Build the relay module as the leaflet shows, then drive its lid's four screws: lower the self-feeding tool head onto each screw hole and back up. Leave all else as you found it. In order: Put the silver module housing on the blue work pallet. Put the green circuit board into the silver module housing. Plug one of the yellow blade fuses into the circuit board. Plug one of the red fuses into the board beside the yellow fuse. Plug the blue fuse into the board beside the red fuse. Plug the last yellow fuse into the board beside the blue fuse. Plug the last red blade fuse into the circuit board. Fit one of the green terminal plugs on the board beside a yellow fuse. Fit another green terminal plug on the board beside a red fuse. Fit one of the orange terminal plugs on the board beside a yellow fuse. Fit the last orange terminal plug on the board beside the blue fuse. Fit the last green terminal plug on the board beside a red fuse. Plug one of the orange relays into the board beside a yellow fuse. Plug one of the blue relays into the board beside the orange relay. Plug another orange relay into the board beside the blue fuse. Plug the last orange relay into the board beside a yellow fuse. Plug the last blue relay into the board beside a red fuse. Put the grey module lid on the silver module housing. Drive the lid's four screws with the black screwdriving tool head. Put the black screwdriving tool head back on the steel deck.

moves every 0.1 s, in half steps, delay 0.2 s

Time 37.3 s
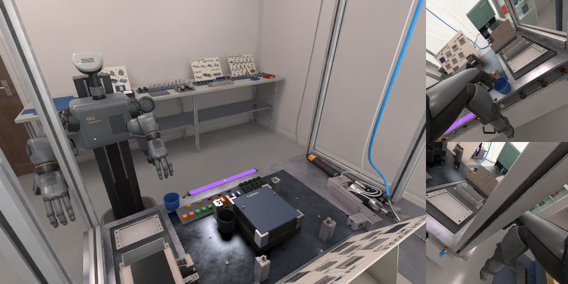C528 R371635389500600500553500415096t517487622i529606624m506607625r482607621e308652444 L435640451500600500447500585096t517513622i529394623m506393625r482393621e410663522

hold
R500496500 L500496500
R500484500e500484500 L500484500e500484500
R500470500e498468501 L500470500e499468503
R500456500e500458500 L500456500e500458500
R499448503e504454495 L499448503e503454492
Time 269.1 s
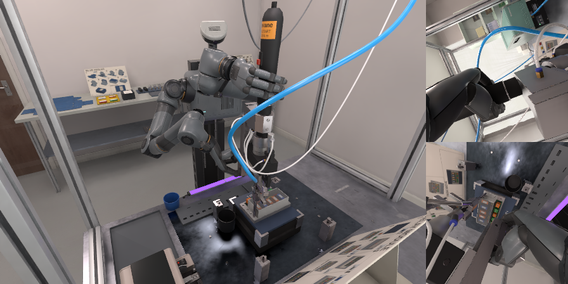C528 R526605413599506512494600498061t517515624i528593624m506592625r486543556e428620469 L539537384594527481517510598005t518470622i524444626m506453621r487451620e553562475

hold
hold
L495490512
hold
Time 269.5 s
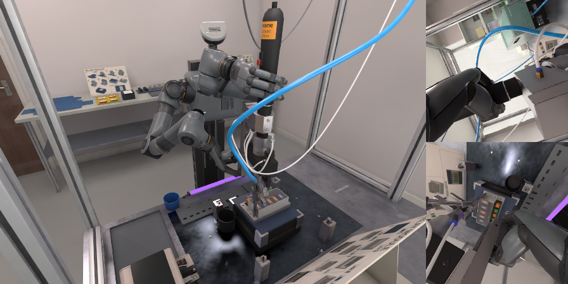C528 R526605413599506512494600498061t517515624i528593624m506592625r486543556e428621469 L539537384594527481517510598005t518470622i524444626m506453621r487451620e553561475

hold
R499496507 L497496511
R499504507 L497504511
R499510507 L497510511
R498510505 L497512508
R498504505 L497506508
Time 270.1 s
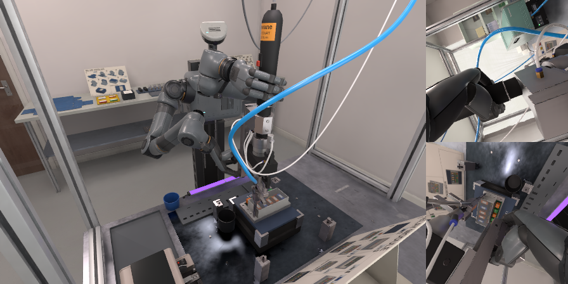C528 R526607413599506512494600498061t517515624i528593624m506592625r486543556e428621470 L539539384594527481517510598005t518470622i524445626m506453621r487451620e554562475

hold
Li498522491r500501500
hold
R500494504499500503500
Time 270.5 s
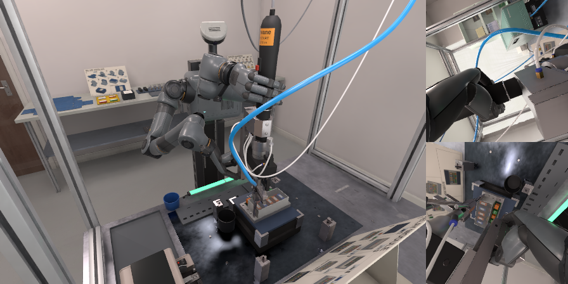C528 R526609413599506512494600497061t517515624i528593624m506592625r486543556e427622471 L539541384594527480517511598005t518470622i524445626m506453621r487452620e554564475

hold
hold
hold
hold
hold
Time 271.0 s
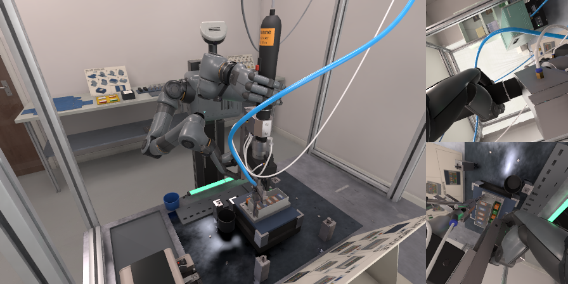C528 R526609413599507512494600497061t517514624i528592624m506592625r486543556e428622471 L539541384594528480517511598005t518470622i524444626m506453621r487451620e554564475

hold
hold
hold
hold
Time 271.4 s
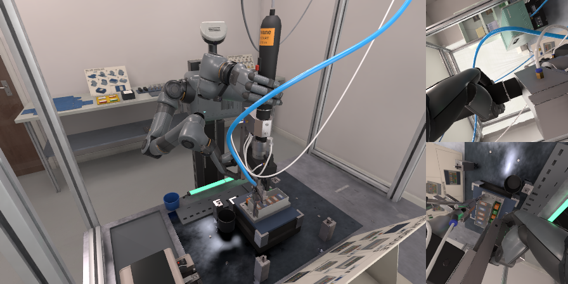C528 R526609413599506512494600497061t517514624i528592624m506592625r486543556e428622471 L539541384594528480517511598005t518470622i524444626m506453621r487451620e554564475

hold
hold
R497480504 L497482504
R497466504 L497466504
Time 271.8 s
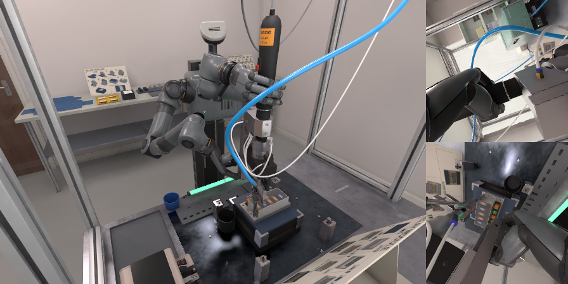C528 R526609413599507512494600497061t517514624i528592624m506592625r486543556e428622471 L539541384594528480517511598005t518470622i524444626m506453621r487451620e554564475

R498450505 L497450506
R497440506 L494440510
R497430508 L491428514
R500426509 L493422517
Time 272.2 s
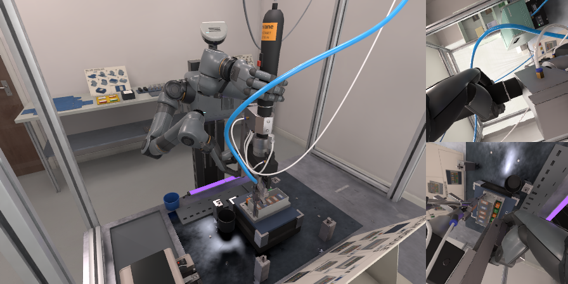C528 R526605413599507512493600498061t517515624i528593624m506592625r486543556e428620469 L540537383594528481517510598005t518470622i524444626m506453621r487451620e553561475

R513436516 L509432525
R531448524 L526446532e528478501
R557464536 L554462542t503475492i498524490r500502499
R578476545 L575474553
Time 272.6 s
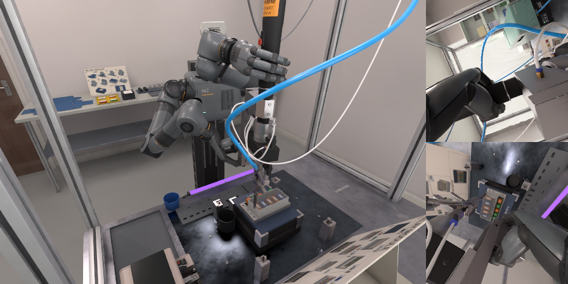C528 R527593413599507512493600498061t517515624i528593624m506592625r486543556e430616464 L540525383594527481517510598005t519470622i524444626m506453621r487451620e550554476

R588484551 L587484558
R589484553 L587484558
R579488551 L577486557
R567494546 L561490552
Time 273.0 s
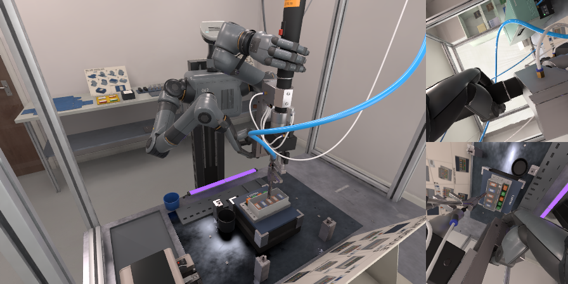C528 R542590421599507512493600498061t516515624i528593624m506592625r486543556e438614461 L555522391594527480518510598006t519471622i524444626m506453621r487451620e566557476

R548504536 L542500541
R530514527 L525512530
R511528517 L508526519
R498536510 L495534512
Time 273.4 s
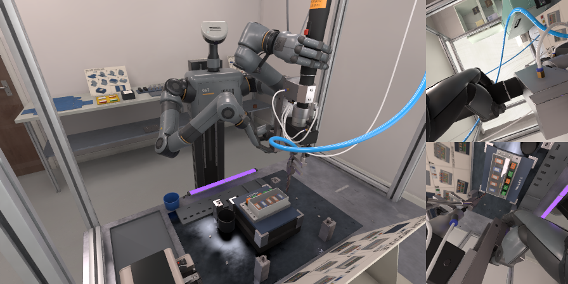C528 R559591429599507512493600498061t516515624i528593624m506592625r486543556e447614460 L572523400594527481517510598006t519471622i524444626m506453621r487451620e580564480

R492532506 L489530508
R492522506 L489520510t501473491i498522491e506510503
R496512509 L490510512
R497504511 L491502514
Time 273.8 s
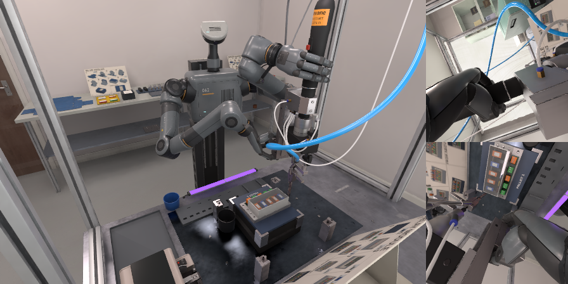C528 R561601430599507512493600498061t516515624i528593624m506592625r486543556e446618463 L574532401594527481517510598006t520471622i524444626m506453621r487452620e584571482

R498498510 L493498513
R497498508 L493498513
hold
hold
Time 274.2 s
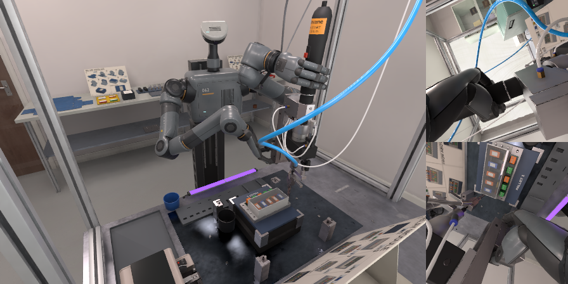C528 R561605431599507511493600498061t516515624i528593624m506592625r486543556e445620465 L573536401594527481517510598006t519471622i524444626m506453621r487451620e585573483

hold
hold
R495490507 L491490509
hold
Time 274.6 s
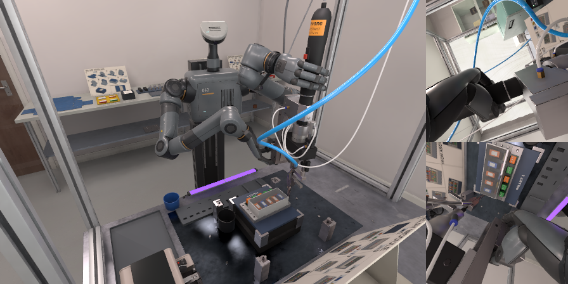C528 R561605431599507511494600498061t516515624i528593624m506592625r486543556e445620465 L573537401594527481517511598006t519471622i524444626m506453621r487451620e585573483

R495488507 L492488511
R495484507 L494484510
R496482509 L494482510
R497486508 L493486513
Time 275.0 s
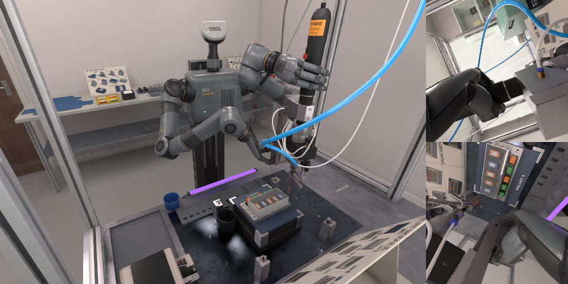C528 R560605431599507512494600498061t516515624i528593624m506592625r486543556e445620465 L573537401594527481517510598006t519471622i524444626m506453621r487451620e585573483

R496494509 L491492514
R495494507
hold
R497490506
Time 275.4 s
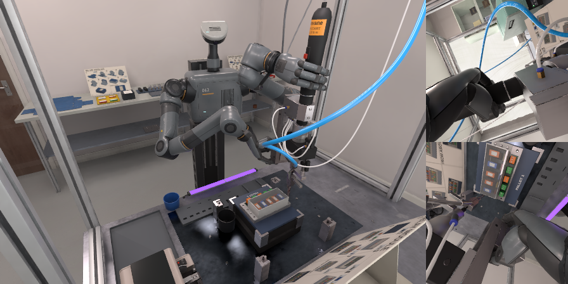C528 R560605431599507512493600498061t517515624i528593624m506592625r486543556e445620465 L573537401594527481517510598006t519471622i524444626m506453621r487451620e585573483

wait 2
R497486506 L494486510
R497482506 L494482510
R498486505 L493486513
R497492508 L491492514
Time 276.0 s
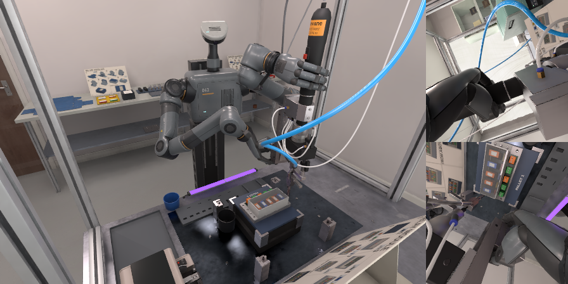C528 R560605431599507512493600498061t517515624i528593624m506592625r486543556e445620465 L573537401594527481517510598006t519471622i524444626m506453621r487451620e585573483

hold
L493490513
hold
hold
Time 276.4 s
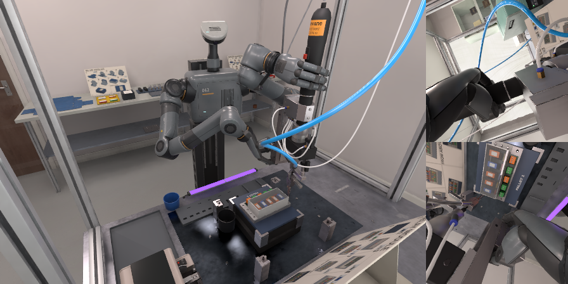C528 R560605431599507512494600498061t516515624i528593624m506592625r486543556e445620465 L573537401594527481517511598006t519471622i524444626m506453621r487451620e585573483

hold
hold
hold
R497484508 L494486510
R497482508 L495482512
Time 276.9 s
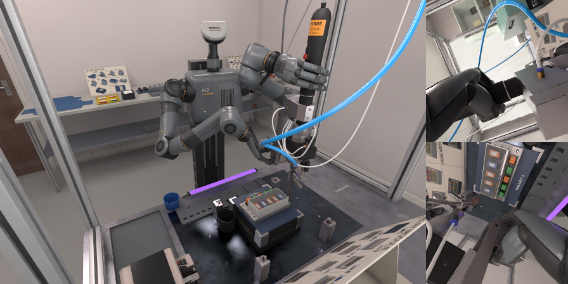C528 R560605431599507512494600498061t516515624i528593624m506592625r486543556e445620465 L573537401594527481517511598006t519471622i524444626m506453621r487451620e585573483

R497486508 L493486513
R497492506 L493492513
hold
R497490506 L493490513
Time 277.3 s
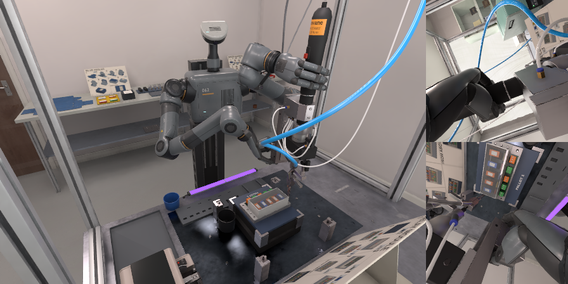C528 R561605431599507512493600498061t516515624i528593624m506592625r486543556e445620465 L573537401594527481517510598006t519471622i524444626m506453621r487451620e585573483

hold
hold
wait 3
R497498506 L494498510
R497506506 L494506510
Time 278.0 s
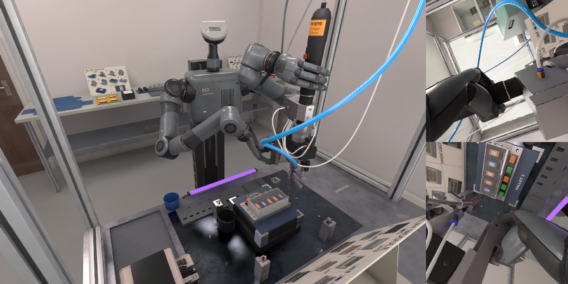C528 R561605431599507512494600498061t516515624i528593624m506592625r486543556e445620465 L573537401594527481517511598006t519470622i524444626m506453621r487451620e585573483

R497510506 L494512510
R496510505 L496512509
R496504505 L495506507
hold
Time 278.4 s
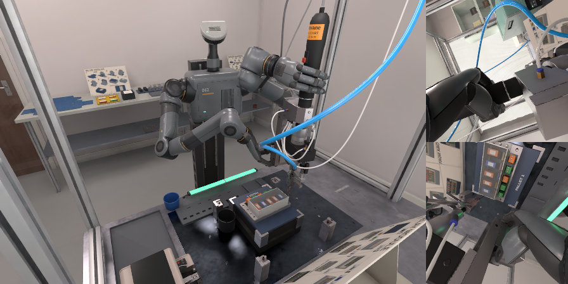C528 R560608431599507512494600498061t516515624i528593624m506592625r486543556e445621466 L573540402594527480517511598005t518470622i524444626m506453621r487451620e586575483

Lt504474491
R497494504
hold
hold
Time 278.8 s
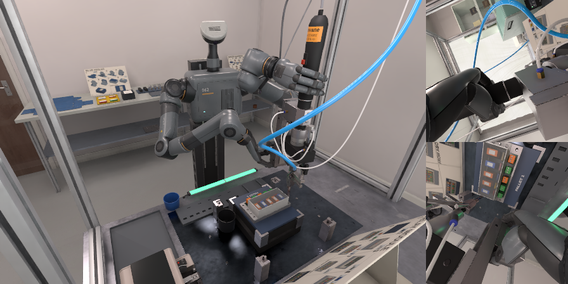C528 R560609431599506512494600497061t516515624i528593624m506592625r486543556e444621467 L573540402594527481517511598005t518470622i524444626m506453621r487451620e586576484

hold
hold
R497492506
R497492506497500504500
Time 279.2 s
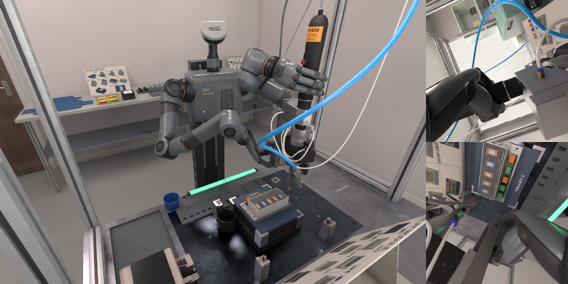C528 R560609431599507512494600497061t516515624i528593624m506592625r486543556e444621467 L573540402594527481517511598005t519470622i524444626m506453621r487451620e586576484

hold
hold
hold
R497478506 L496482505
R497464506 L496468505
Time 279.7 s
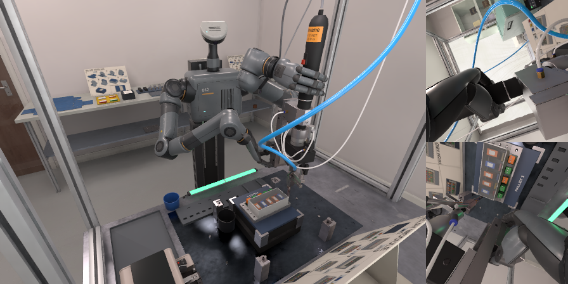C528 R560609431599507512493600497061t517515624i528593624m506592625r486543556e444621466 L573540402594528481517511598005t519470622i524444626m506453621r487451620e586576484

R497456506 L496458505
R496456509 L492456511
R490462519 L485462524
R484470531 L478468536
